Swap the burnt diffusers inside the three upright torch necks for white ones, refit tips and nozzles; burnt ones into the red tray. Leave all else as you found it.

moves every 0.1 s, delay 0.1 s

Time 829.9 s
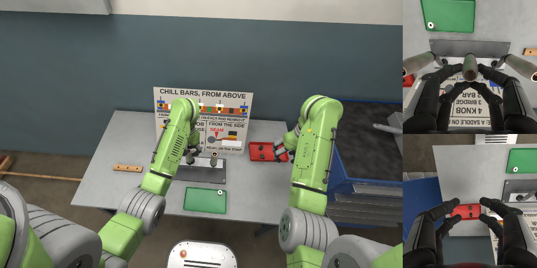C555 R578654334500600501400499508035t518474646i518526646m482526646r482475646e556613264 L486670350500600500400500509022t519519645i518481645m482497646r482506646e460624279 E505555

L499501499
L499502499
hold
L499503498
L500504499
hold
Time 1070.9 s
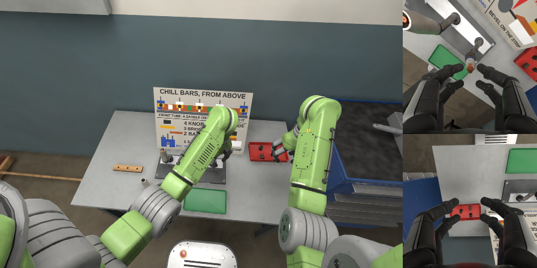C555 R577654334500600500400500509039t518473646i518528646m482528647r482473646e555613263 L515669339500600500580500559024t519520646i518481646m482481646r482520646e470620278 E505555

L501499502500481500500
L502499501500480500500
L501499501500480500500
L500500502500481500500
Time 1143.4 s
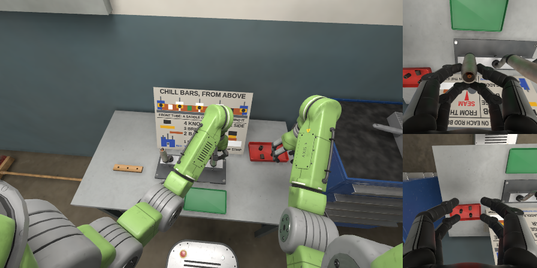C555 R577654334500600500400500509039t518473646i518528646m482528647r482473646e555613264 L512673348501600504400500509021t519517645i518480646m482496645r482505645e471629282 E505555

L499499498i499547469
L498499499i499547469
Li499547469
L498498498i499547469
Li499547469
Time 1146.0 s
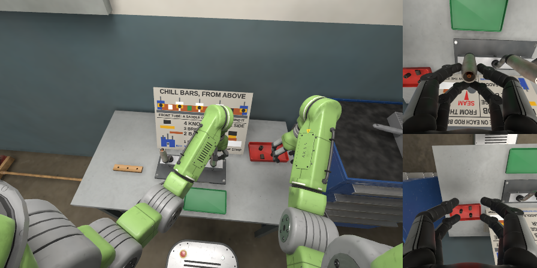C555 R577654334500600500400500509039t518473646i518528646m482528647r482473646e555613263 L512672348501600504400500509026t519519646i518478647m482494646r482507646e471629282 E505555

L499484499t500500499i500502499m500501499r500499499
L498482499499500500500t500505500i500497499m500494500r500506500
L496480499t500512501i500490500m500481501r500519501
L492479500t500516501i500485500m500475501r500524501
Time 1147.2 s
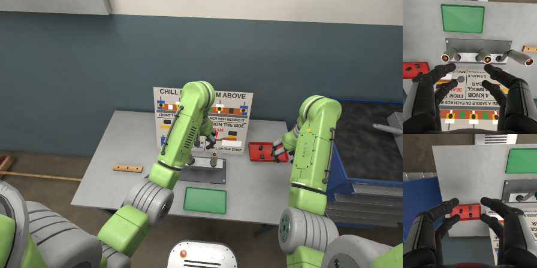C555 R577654334500600500400500509039t518473646i518528646m482528647r482473646e555613263 L495651349501600503400500509051t518533646i518466647m482468647r482533647e465618282 E505555

L468498502m500501500
L469499502499500501500i500501500
L470500501
L471501502
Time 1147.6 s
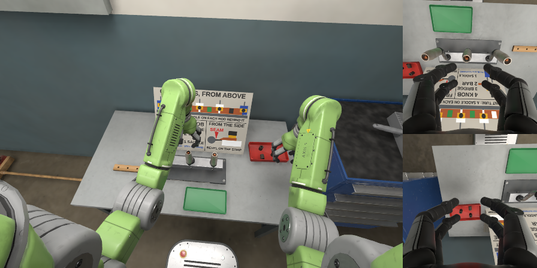C555 R577654334500600500400500509039t518473646i518528646m482528647r482473646e555613263 L482650350500600502400500509049t519533646i518467647m482468647r482532647e460617281 E505555

L472502502499500500500
L474503502t500496499i500506499m500506499r500494499
L475504502t500499500i500501500m500501500r500499500
L477505501m500499500
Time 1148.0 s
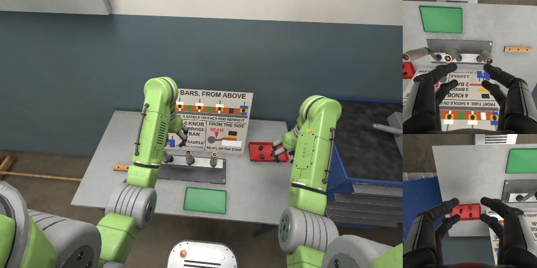C555 R577654334500600500400500509039t518473646i518528646m482528647r482473646e555613263 L470651352501600501400501509047t519532646i518469646m482469646r482531646e456617280 E505555

L480506500
L483507500
L487508500
L492507499
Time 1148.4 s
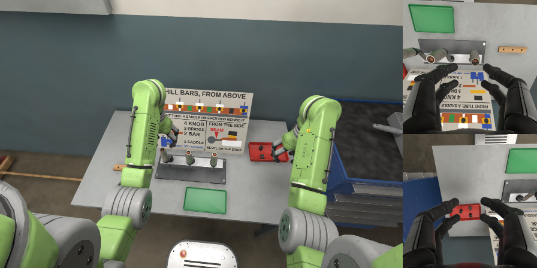C555 R577654334500600500400500509039t518473646i518528646m482528647r482473646e555613263 L461654352501600500400500509046t519531646i518469646m482469646r482531646e453619280 E505555

L496507499499500501500
hold
L500501499500500500500
hold
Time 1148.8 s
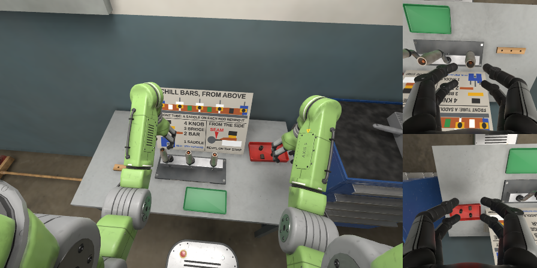C555 R577654334500600500400500509039t518473646i518528646m482528647r482473646e555613263 L458657352500600499400500509046t519531646i518469646m482469646r482531646e452620280 E505555

hold
hold
L500501499
L500504500
L499508500t500496499i500506499m500506499r500494499
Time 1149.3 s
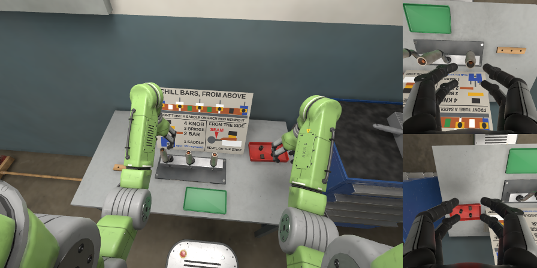C555 R577654334500600500400500509039t518473646i518528646m482528647r482473646e555613263 L458658352500600500400500509046t519531646i518469646m482469646r482531646e452620280 E505555

L499512499t500499500i500501500m500501500r500499500
L499513499t500495500i500508499m500507499r500492499
L500514500t500501500i500499500m500500501r500500501
L500514501t500501501i500498501m500498501r500502501
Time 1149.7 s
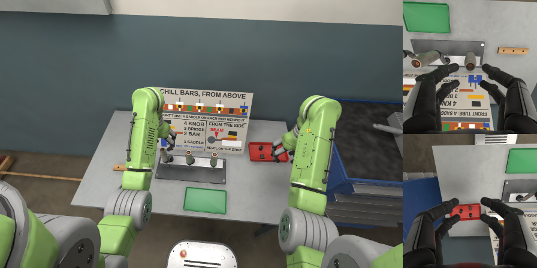C555 R577654334500600500400500509039t518473646i518528646m482528647r482473646e555613263 L458662353500600499400500509040t519529646i518473646m482472646r482528646e452623279 E505555

L500513500m500497501
L500513500r500502500
L499512500t500499500
L499510500
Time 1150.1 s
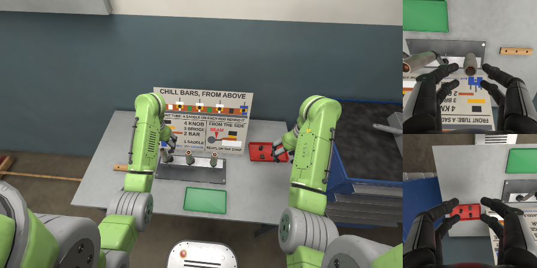C555 R577654334500600500400500509039t518473646i518528646m482528647r482473646e555613263 L458669353500600499400500509043t519530647i518471647m482471647r482529647e452627279 E505555

L500506499
L500502499
hold
hold
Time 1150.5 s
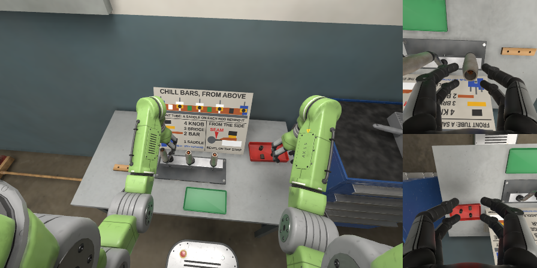C555 R577654334500600500400500509039t518473646i518528646m482528647r482473646e555613263 L458672354500600500400500509042t519529647i518471647m482471647r482529647e452628279 E505555

Le499495498
hold
hold
hold
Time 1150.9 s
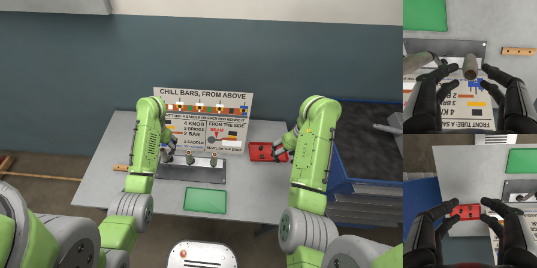C555 R577654334500600500400500509039t518473646i518528646m482528647r482473646e555613263 L458672354500600500400500509042t519529647i518471647m482471647r482529647e452628279 E505555

hold
hold
L501500499
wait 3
Lt500499500i500502500m500502500r500499500
L499500498t500492498i500511497m500511497r500489497
Lt500497500i500503500m500503500r500497500
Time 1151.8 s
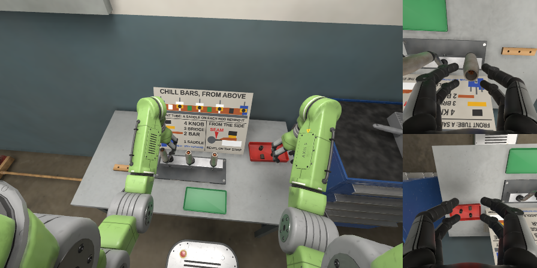C555 R577654334500600500400500509039t518473646i518528646m482528647r482473646e555613263 L459672354500600500400500509042t519529647i518471647m482471647r482529647e452628279 E505555

Lt500494498i500508498m500508498r500493498
Lt500488496i500517495m500516495r500484495
Lt500496501i500503501m500503501r500497501
Lt500503501i500497501m500500502r500500502
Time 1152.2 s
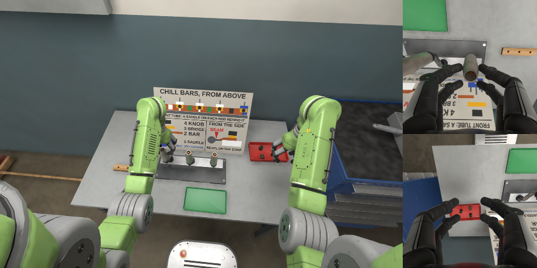C555 R577654334500600500400500509039t518473646i518528646m482528647r482473646e555613263 L458672353500600500400500509026t519522645i518480645m482483644r482519644e452628278 E505555

Lm500499503r500501503
Li500498500m500503501
Lm500504500r500496500
Lm500505500r500495500
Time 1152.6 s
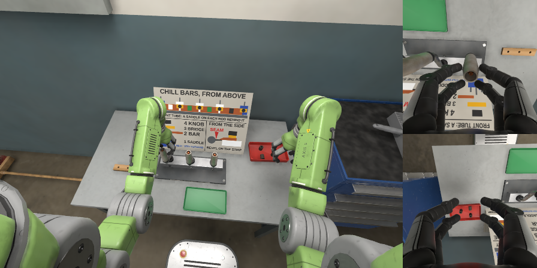C555 R577654334500600500400500509039t518473646i518528646m482528647r482473646e555613263 L458672353500600500400500509031t519524646i518478646m482484647r482517646e452628279 E505555

Lt500501500m500505500
Lm500505500r500496500
Lm500505500r500495500
Lm500505500
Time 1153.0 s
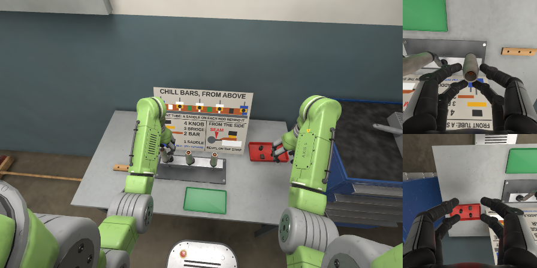C555 R577654334500600500400500509039t518473646i518528646m482528647r482473646e555613263 L458672353500600500400500509032t519525646i518477646m482490647r482512646e452628278 E505555

Lm500505500r500495500
Lr500495500
Lt500494499i500509498m500509496r500492496
Lt500484495i500523491m500522487r500479488
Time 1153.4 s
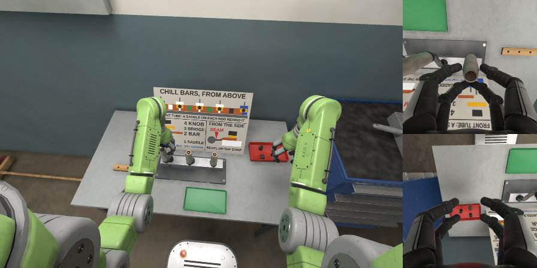C555 R577654334500600500400500509039t518473646i518528646m482528647r482473646e555613263 L458672353500600500400500509032t519525646i518477646m482494647r482508647e452628278 E505555

Lt500497501i500503501m500502500r500497500
Lt500496499i500507498m500510496r500491496
L499499499501500500500t500486495i500521492m500522488r500478488
Lt500477490i500533483m500534477r500467478
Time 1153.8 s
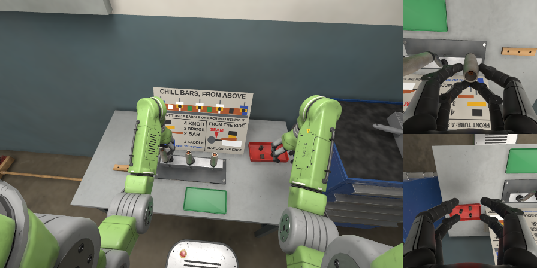C555 R577654334500600500400500509039t518473646i518528646m482528647r482473646e555613263 L458672354500600500400500509026t519522647i518480647m482495647r482507647e452628279 E505555

L499500499501500500500i500533482m500534476r500467477
L499500498502500500500t500480492i500530486m500531481r500470482
Lt499487496i500521492m500522488r500478489
L499500499501500499500t499486495i500522491m500524486r500477487
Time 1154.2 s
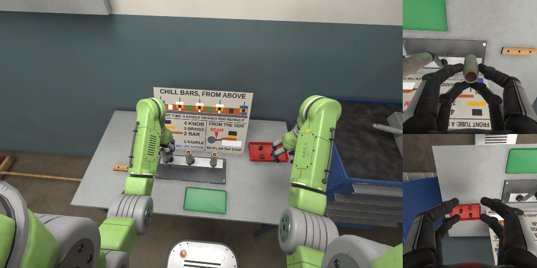C555 R577654334500600500400500509039t518473646i518528646m482528647r482473646e555613263 L458672353500600502400500509023t519520646i518482646m482496646r482506646e452629277 E505555

L499500499501500499500t500488495i500520492m500521488r500479489
L499501498502500500500t500485494i500523491m500524486r500476487
Lt500483493i500526488m500527483r500473484
Lt500480492i500529486m500530480r500470481
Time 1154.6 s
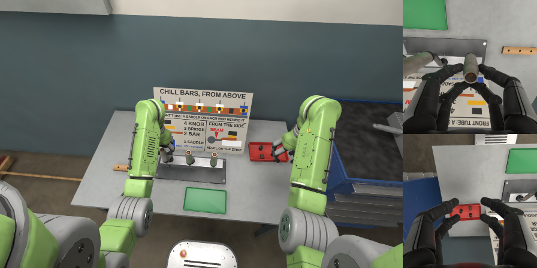C555 R577654334500600500400500509039t518473646i518528646m482528647r482473646e555613263 L458672353501600504400500508024t519521646i518482646m482496647r482506646e452629276 E505555

Lt500478491i500532484m500533478r500467479
Lt500477490i500533483m500534476r500466477
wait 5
L500501498
hold
hold
hold
L500501497
hold
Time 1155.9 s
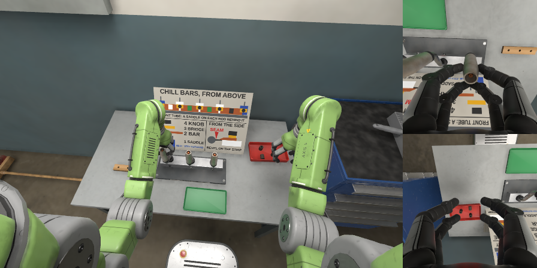C555 R577654334500600500400500509039t518473646i518528646m482528647r482473646e555613263 L458672353500600504400500509023t519520646i518482646m482496646r482505646e452630276 E505555

hold
hold
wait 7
L500500498
L499499498
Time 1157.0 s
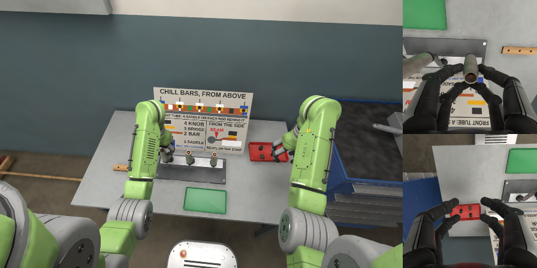C555 R577654334500600500400500509039t518473646i518528646m482528647r482473646e555613263 L458672353500600504400500509023t518520646i518482646m482496646r482505646e452630275 E505555

L499498498
hold
hold
hold
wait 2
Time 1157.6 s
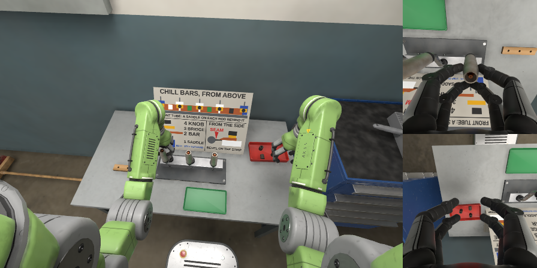C555 R577654334500600500400500509039t518473646i518528646m482528647r482473646e555613263 L458672352501600504400500509022t518520646i518482646m482496646r482505646e452630275 E505555

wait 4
Lt500470484i499542473m500542465r500458466
L500500499t500468483i499544471m500544462r500456464
Lt500470485i499542474m500542466r500458467
Lt500480491i499531485m500532479r500469480
Lt500493498i500511497m500512495r500489495
Lt500501500i500500501m500499500r500501500
Lt500501500i500499500
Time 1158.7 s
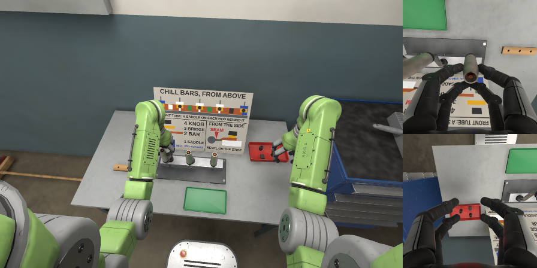C555 R577654334500600500400500509039t518473646i518528646m482528647r482473646e555613263 L458672353501600504400500509024t519521646i518481646m482495647r482506647e452630275 E505555

Lt500501499i500499499m500499499r500501499
Lt500501499i500498499m500499499r500501499
Lt500505500i500495500m500494500r500506500
Lt500513501i500487500m500483500r500517500
Lt500516501i500485501m500474500r500525501
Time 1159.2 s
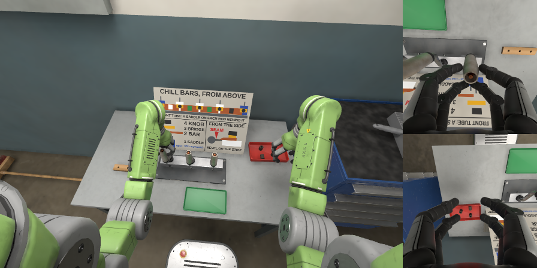C555 R577654334500600500400500509039t518473646i518528646m482528647r482473646e555613263 L458672352501600504400500509031t519524645i518478646m482492647r482509646e452630275 E505555

Lt500510501i500490501
Lt500503501i500497501r500512500
Lt500498500i500501500
L499498499t500496500
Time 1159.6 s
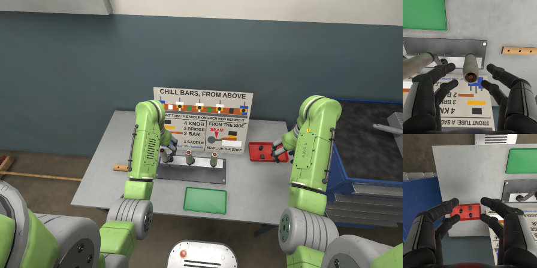C555 R577654334500600500400500509039t518473646i518528646m482528647r482473646e555613263 L458672352500600504400500509058t519538647i518465647m482468647r482532647e452630275 E505555

L500494499
L501490499i500499500
L501485499
L499482499499500500500m500499500r500501500
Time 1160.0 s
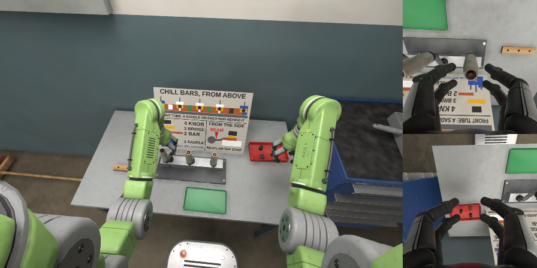C555 R577654334500600500400500509039t518473646i518528646m482528647r482473646e555613263 L459670352501600504400500509053t519535647i518466647m482466647r482534647e452629275 E505555

L498479499
L497476499t500501500
L494474499
L490473500499500500500m500499500r500501500
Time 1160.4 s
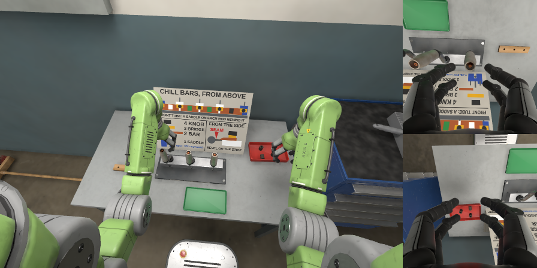C555 R577654334500600500400500509039t518473646i518528646m482528647r482473646e555613263 L458661352500600503400500509054t519535647i518465647m482465647r482535647e452624277 E505555

L483475499
L477478498t500501500i500499500m500499500r500501500
L471483498499500500500
L468487498i500498500m500499500r500501500
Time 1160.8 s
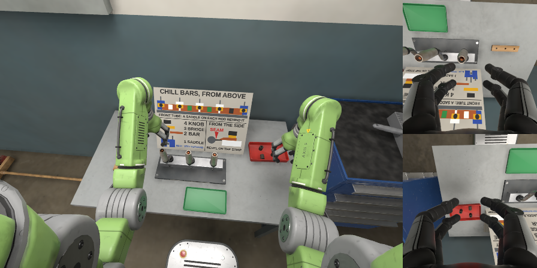C555 R577654334500600500400500509039t518473646i518528646m482528647r482473646e555613263 L451650352501600503400500509055t519535647i518465647m482465647r482535647e450616279 E505555

L465491498i500499500
L464495498t500501500i500499500m500499500r500501500
L465498499499500501500i500499500m500499500r500501500
L466499500t500501500r500501500
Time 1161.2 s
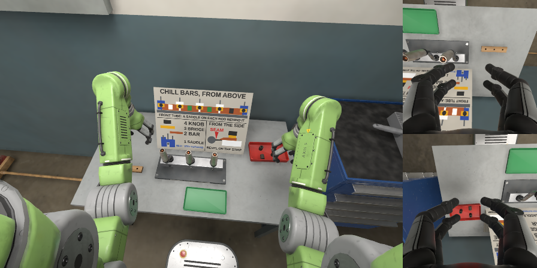C555 R577654334500600500400500509039t518473646i518528646m482528647r482473646e556613263 L436646352501600502400501509056t519536647i518464647m482464647r482536647e446612279 E505555

L468499499m500499500r500501500
L470500498t500501500i500499500m500499500r500501500
L473500498r500501500
L475501498499500500500m500499500
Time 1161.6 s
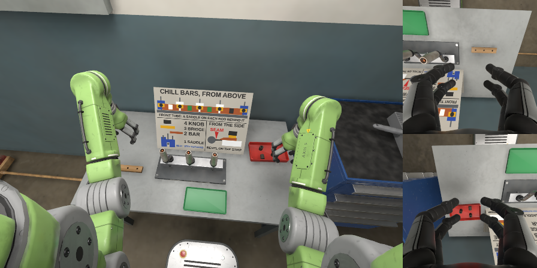C555 R577654334500600500400500509039t518473646i518528646m482528647r482473646e556613263 L422646352501600501400501509058t519537647i518463647m482463647r482537647e441611281 E505555

L479501498
L482501498i500499500m500499500r500501500
L486500499500500501500
L490500499
